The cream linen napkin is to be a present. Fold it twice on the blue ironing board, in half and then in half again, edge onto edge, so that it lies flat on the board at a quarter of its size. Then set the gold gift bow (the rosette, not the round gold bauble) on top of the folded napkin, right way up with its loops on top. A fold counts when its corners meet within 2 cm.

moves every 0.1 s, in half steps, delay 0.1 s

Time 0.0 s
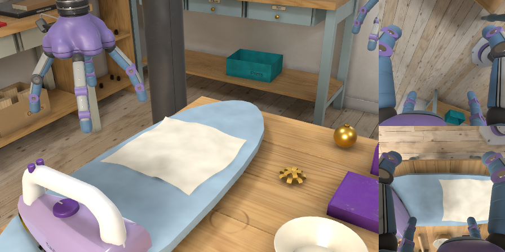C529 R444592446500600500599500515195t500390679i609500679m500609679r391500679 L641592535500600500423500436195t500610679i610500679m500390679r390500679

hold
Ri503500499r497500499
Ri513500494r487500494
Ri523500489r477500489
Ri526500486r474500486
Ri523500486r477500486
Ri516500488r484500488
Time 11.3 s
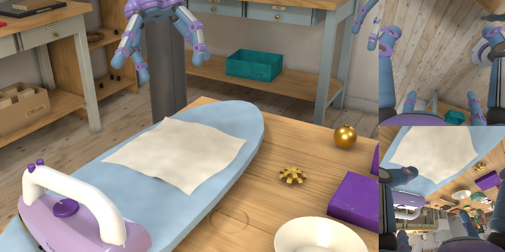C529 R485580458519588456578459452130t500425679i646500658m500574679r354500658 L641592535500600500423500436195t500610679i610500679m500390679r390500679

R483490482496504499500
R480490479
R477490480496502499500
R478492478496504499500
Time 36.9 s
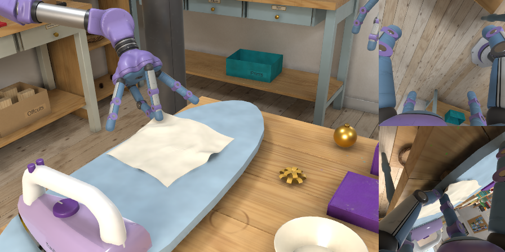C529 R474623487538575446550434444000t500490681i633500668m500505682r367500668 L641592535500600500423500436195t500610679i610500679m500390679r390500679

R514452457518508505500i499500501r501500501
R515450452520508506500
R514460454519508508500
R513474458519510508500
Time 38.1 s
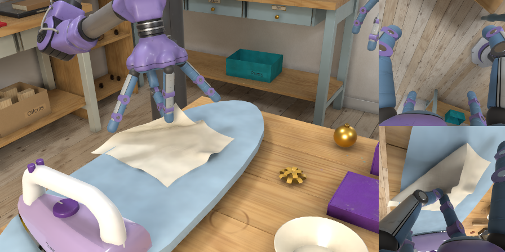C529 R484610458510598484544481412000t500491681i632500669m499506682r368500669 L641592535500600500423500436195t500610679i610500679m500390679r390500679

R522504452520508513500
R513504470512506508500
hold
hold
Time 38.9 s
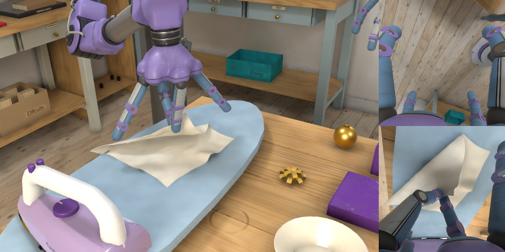C529 R487611452503600494542493410000t500491681i632500669m499506682r368500669 L641592535500600500423500436195t500610679i610500679m500390679r390500679

hold
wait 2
R502500497
R514504486500498500500
R531508472502496501500
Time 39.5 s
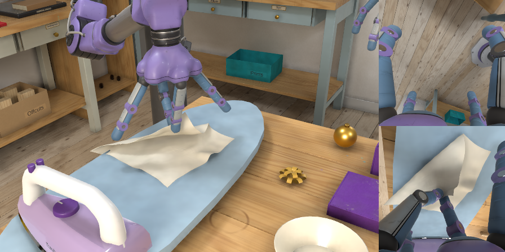C529 R487611451503600494542493409000t500491681i632500669m499506682r368500669 L641592535500600500423500436195t500610679i610500679m500390679r390500679

R543512461502494501500
R544514455501492503500
R539512459499494502500
R533510469499496502500
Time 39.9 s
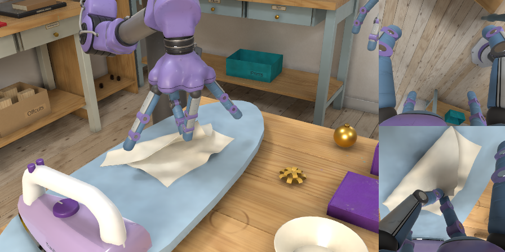C529 R494613444502600496546495411000t500491681i632500669m499506682r368500669 L641592535500600500423500436195t500610679i610500679m500390679r390500679

R518504483
R506500494498498499500
hold
hold
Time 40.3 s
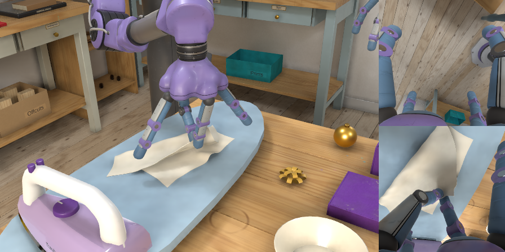C529 R499614440502600496548495412000t500491681i632500669m499506682r368500669 L641592535500600500423500436195t500610679i610500679m500390679r390500679

hold
R518500509503494502500
R536500522508486506500
R547498534510478507500
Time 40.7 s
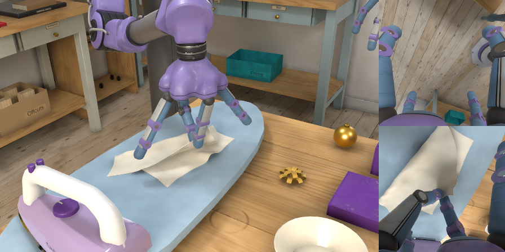C529 R501615441501600497551497414000t500491681i632500669m499506682r368500669 L641592535500600500423500436195t500610679i610500679m500390679r390500679

R541496539508474506500
R528498545505470503500
R519500547503466502500
R513500542502470501500
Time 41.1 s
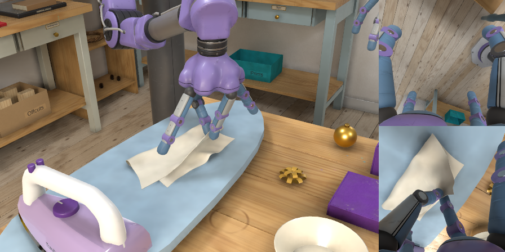C529 R508614449498600502564502424000t500491681i632500669m500506682r368500669 L641592535500600500423500436195t500610679i610500679m500390679r390500679

R511500534500476500500
R507500519500486500500
hold
hold
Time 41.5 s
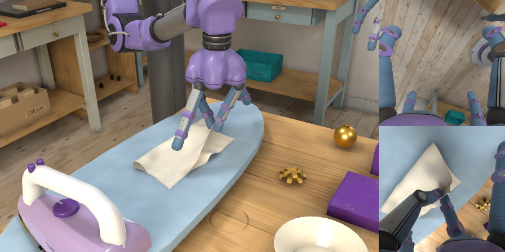C529 R510614456498600501577503436000t500491681i632500669m500506682r368500669 L641592535500600500423500436195t500610679i610500679m500390679r390500679

hold
hold
R502518501503496502500
R504536501507494504500
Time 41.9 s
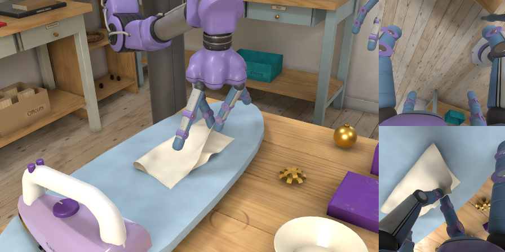C529 R510614456497600502577503437000t500491681i632500669m500506682r368500669 L641592535500600500423500436195t500610679i610500679m500390679r390500679

R506544502506492506500
R506536502504492505500
R503522502
hold
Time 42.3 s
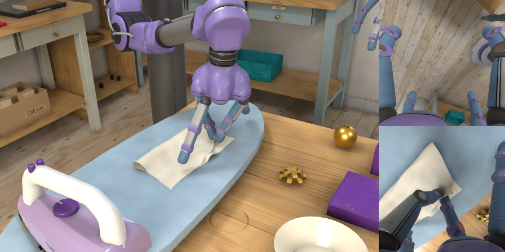C529 R511622456493600506580509441000t500491681i632500669m500506682r368500669 L641592535500600500423500436195t500610679i610500679m500390679r390500679

R500502500500500500500
hold
hold
Rt500503497i502500499m500493497r499500499
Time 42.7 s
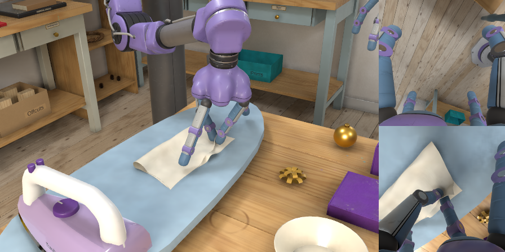C529 R511623456493600506580509441000t500491681i632500669m500506682r368500669 L641592535500600500423500436195t500610679i610500679m500390679r390500679

Rt500480502i507500495m500517503r493500495
Rt500459500i510500492m500547503r488500491
R500500500t500456500m500552498r487500489
Rt500465498m500552495r493500494
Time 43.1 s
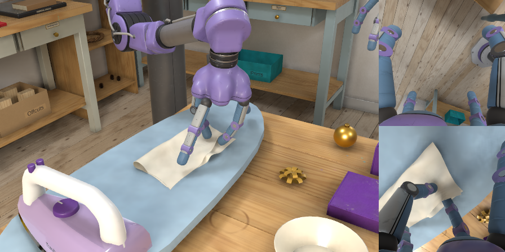C529 R511622456493600505580509441054t500456682i638500664m500530682r359500662 L641592535500600500423500436195t500610679i610500679m500390679r390500679

Rt500484497i505500496m500539491r495500496
Rt500494498i505500496m500529491r495500496
Ri505500496m500512497
Ri505500496m500498504
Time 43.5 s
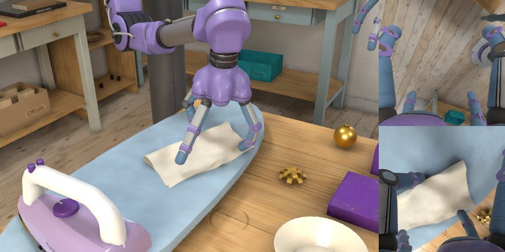C529 R511623456493600506580509441108t500440679i642500661m500568673r355500659 L641592535500600500423500436195t500610679i610500679m500390679r390500679

Rm500490506
R500492500m500490504
R500480500500502500500i502500498m500492502
R498470499500506500500m500496501
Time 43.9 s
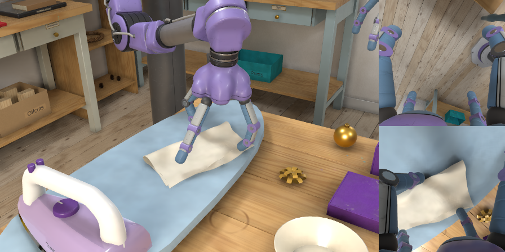C529 R511621456493600506580509441102t500440679i644500659m500562678r356500659 L641592535500600500423500436195t500610679i610500679m500390679r390500679

R497470498500510500500m500499500
R493474496499518502500
R491476496499528502500
R489482495497534501500
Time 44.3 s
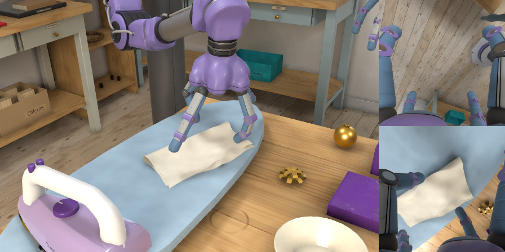C529 R510616456494600505574508433100t500440679i644500659m500560679r356500659 L641592535500600500423500436195t500610679i610500679m500390679r390500679

R486490493497536501500
R486494493497536501500
R487494494497536501500
R489496495497536501500
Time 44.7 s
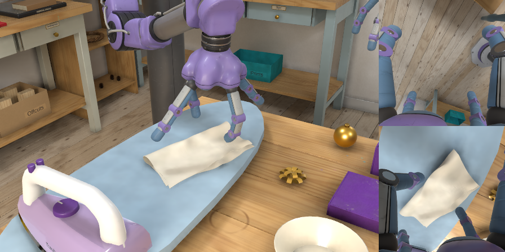C529 R508613454495600505554507416100t500440679i644500659m500560679r356500659 L641592535500600500423500436195t500610679i610500679m500390679r390500679

R487498494497536501500
R487498494497536501500
R486498496498536499500
R486500496498536499500
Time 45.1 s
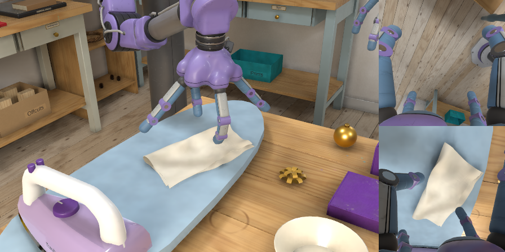C529 R505612453496600504526505404100t500440679i644500659m500560679r356500659 L641592535500600500423500436195t500610679i610500679m500390679r390500679

R487502494497536501500
R487504494497536501500
R487504494498536499500
R487504494498536499500
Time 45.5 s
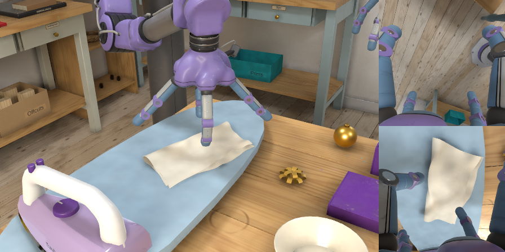C529 R502613452497600503503503400100t500440679i644500659m500560679r356500659 L641592535500600500423500436195t500610679i610500679m500390679r390500679

R487504494498536499500
R487506494497536501500
R487508494497536501500
R489508495498536499500
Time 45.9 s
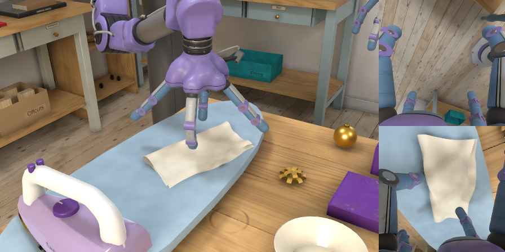C529 R499614450498600502473502404100t500440679i644500659m500560679r356500659 L641592535500600500423500436195t500610679i610500679m500390679r390500679

R487508494498536499500
R487508494498534499500
R486506496498532499500
R488506497498530499500
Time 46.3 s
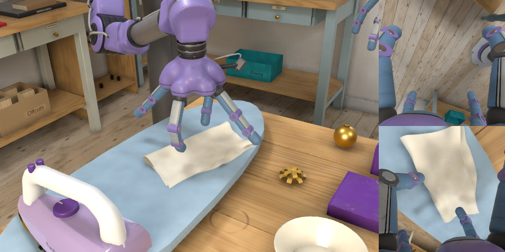C529 R497616449499600501449501414100t500440679i644500659m500560679r356500659 L641592535500600500423500436195t500610679i610500679m500390679r390500679

R491506496498528499500
R493506496498522499500
hold
hold
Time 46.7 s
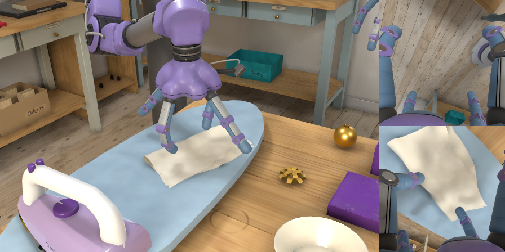C529 R495617449500600500436500423100t500440679i644500659m500560679r356500659 L641592535500600500423500436195t500610679i610500679m500390679r390500679

hold
R511500498500512500500
R521500494500524500500
R527500492499532502500
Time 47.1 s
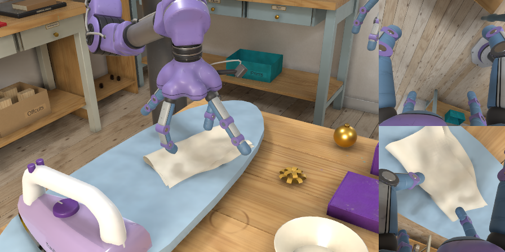C529 R497617448500600500430500428100t500440679i644500659m500560679r356500659 L641592535500600500423500436195t500610679i610500679m500390679r390500679

R527502492499532502500
R523510494498526499500
R515516496498520499500
R508514498
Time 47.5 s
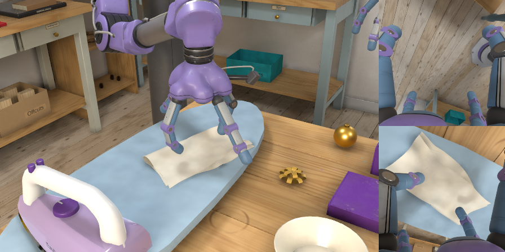C529 R502618447500600500418500442100t500440679i644500659m500560679r356500659 L641592535500600500423500436195t500610679i610500679m500390679r390500679

hold
hold
R498500499500500500500
hold
hold
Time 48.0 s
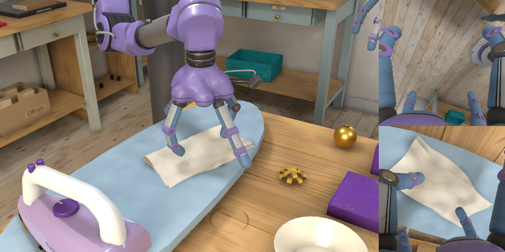C529 R502620446500600500417500445100t500440679i644500659m500560679r356500659 L641592535500600500423500436195t500610679i610500679m500390679r390500679

R499502502
R500506500
R500510500
R500512500500502500500
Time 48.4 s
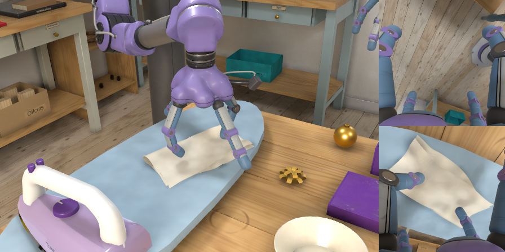C529 R502620446500600500417500445100t500440679i644500659m500560679r356500659 L641592535500600500423500436195t500610679i610500679m500390679r390500679

R500512500
R500512500
R500512500
R500512500
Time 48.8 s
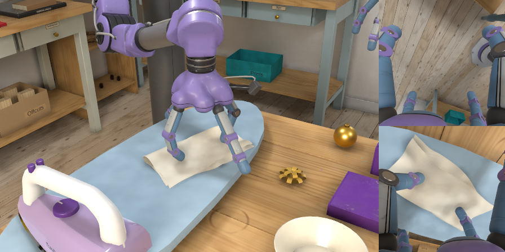C529 R502623446500600500416500445100t500440679i644500659m500560679r356500659 L641592535500600500423500436195t500610679i610500679m500390679r390500679

R500512500
R499514502
R499500502
hold
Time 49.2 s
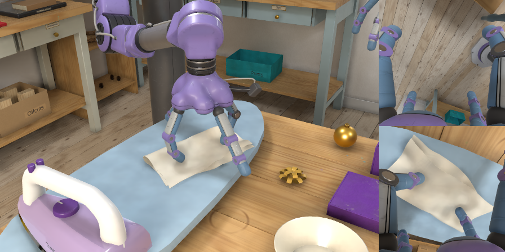C529 R502624446500600499416499445099t500440678i644500659m500559678r356500659 L641592536500600500423500436195t500610679i610500679m500390679r390500679

R500500500m500501501
Rm500500501
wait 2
R500502500
R500504500m499501500
R501506506501492498500
R502508516501478498500
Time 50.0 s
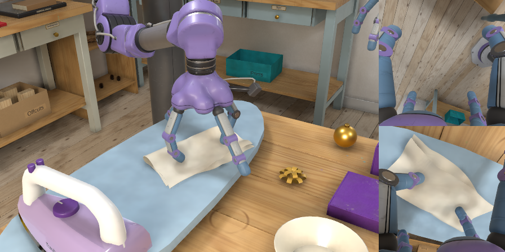C529 R502623446500600499416499446099t500440679i644500659m500559679r356500659 L641592535500600500423500436195t500610679i610500679m500390679r390500679

R502506526501468498500m500501501
R503508528503464499500
R504508529503462499500
R504508529503462499500i502500498
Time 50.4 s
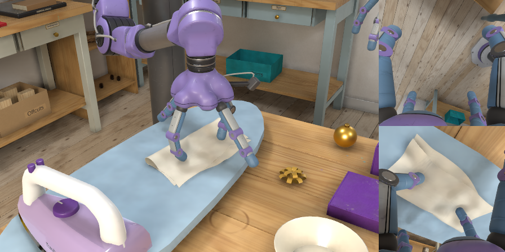C529 R502624450499600499429499430102t500441679i644500659m500562679r356500659 L641592535500600500423500436195t500610679i610500679m500390679r390500679

R504508529503460499500t500504500i500500499m501493499r501500500
R503508531503460499500t500505499i496500503m501491498r505500504
R503508531504460498500t500505499i494500505m501491498r507500506
R502508530503462499500t500502500i496500504m500494499r505500504
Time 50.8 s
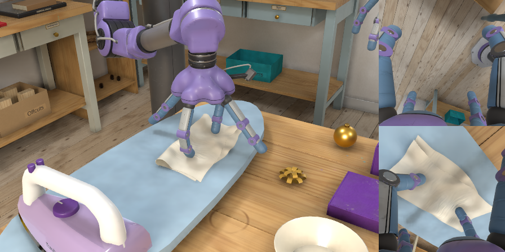C529 R503624456499600499451499413094t500445678i640500663m500558678r360500662 L641592535500600500423500436195t500610679i610500679m500390679r390500679

R501506527501462498500m500498501r501500500
R501506524501460498500i502500498r499500499
R498508521502460501500t500499501i502500498
R496508517502460501500i501500499m501500501r500500499
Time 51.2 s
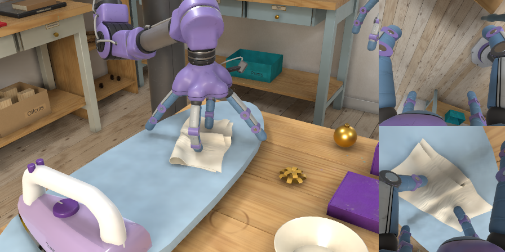C529 R503624462501600499481499402087t500448678i636500666m499554678r364500666 L641592535500600500423500436195t500610679i610500679m500390679r390500679

R494508513503460499500i501500499r499500499
R491508511503462499500i502500498r498500498
R489508509502462501500i503500497r496500497
R489508509502460501500i504500497r496500497
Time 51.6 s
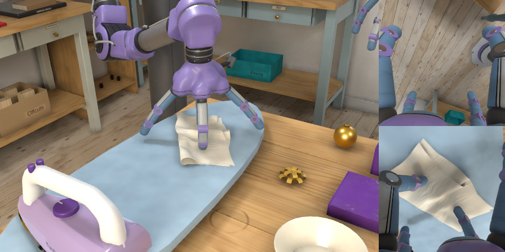C529 R502624464501600499508499400087t500448678i637500664m499554678r363500664 L641592535500600500423500436195t500610679i610500679m500390679r390500679

R490508508503460499500r496500497
R490508508503460499500i503500498m501500501
R489508509502460501500
R489508509502460501500i501500499r498500499
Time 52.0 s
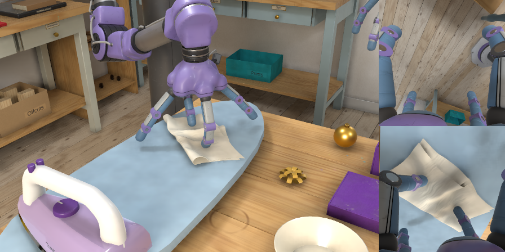C529 R500624465501600500533499405087t500448678i641500661m499554678r359500661 L641592535500600500423500436195t500610679i610500679m500390679r390500679

R487508513503460499500i501500499
R482508519503460499500i501500499
R479508527502464501500
R476508532502468501500r499500499
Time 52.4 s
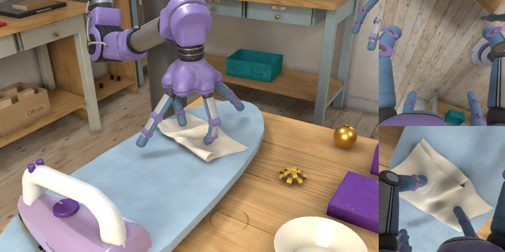C529 R497624468501600500558499419088t500448678i642500660m498555678r357500660 L641592535500600500423500436195t500610679i610500679m500390679r390500679

R479508527502476501500
hold
hold
Ri501500500r501500500
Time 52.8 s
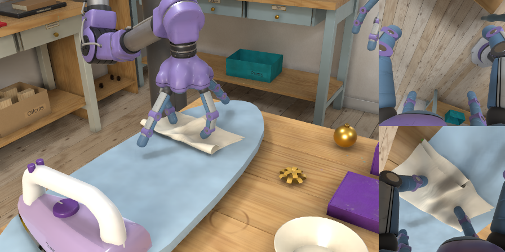C529 R494624472501600499571499429087t500448678i643500660m499555679r356500659 L641592535500600500423500436195t500610679i610500679m500390679r390500679

hold
Rt500498501
R498508503t500496501m501501500r499500499
R496508507t500492501i501500499m501505500r498500499
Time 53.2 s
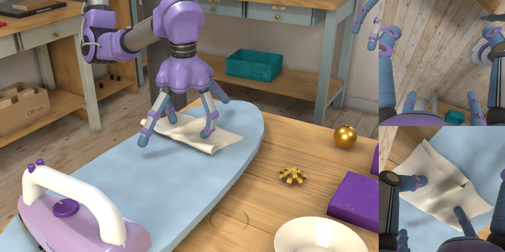C529 R494624472501600499571499429087t500448678i644500660m499555679r357500660 L641592535500600500423500436195t500610679i610500679m500390679r390500679

R494508506t500490501i502500498m501507500r498500498
R494508506t500490501r498500499
R494508506t500491501m501505501
Rt500492501m501505501
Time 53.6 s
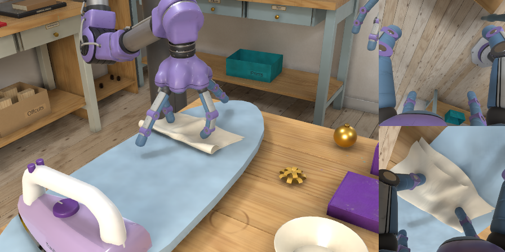C529 R493624473501600500571499429098t500442678i645500658m499560678r355500658 L641592535500600500423500436195t500610679i610500679m500390679r390500679

R498508503t500493501
Rt500494501
Rm502504501
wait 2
R498502503499498497500t500510501m501490501
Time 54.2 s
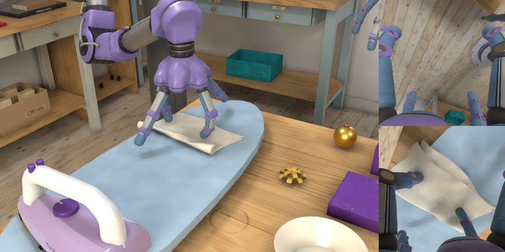C529 R493624473501600500571499429103t500438678i646500658m500561678r354500658 L641592535500600500423500436195t500610679i610500679m500390679r390500679

R498496503496498495500t500511501m500489501
R498486503491500492500t500511500
R497476505487500487500t500509498i498500502m500488497r501500501
R482472517481502485500t500516495i492500506m500477493r505500504
